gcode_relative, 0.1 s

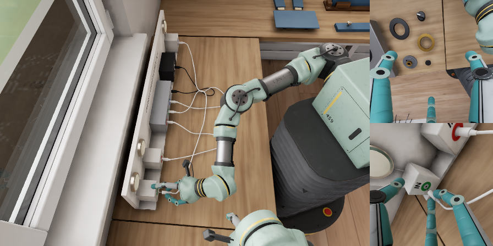R 709 -16 775, 72 -32 -62, -57 24 -79, 46, tips 0 -67 146, 11 6 148, -11 7 148. L 561 244 991, 0 0 -100, 0 -100 0, 142, tips 0 82 147, 71 -41 147, -71 -41 147. Base. Camera 684 254 1690, -11 -50 -86, -96 29 -4

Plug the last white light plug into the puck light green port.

T1 G91 G1 X0.0 Y0.0 Z0.0 A0.0 B0.0 C0.0 S31.6
